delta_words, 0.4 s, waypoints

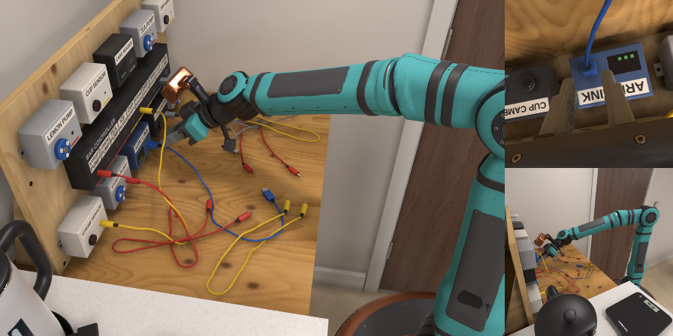R -204 663 897, -79 59 15, -18 0 -98, 27. Camera 738, -1 65 76, 100 1 0

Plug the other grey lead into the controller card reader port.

R right 8 up 4 near 1 tipaway 0
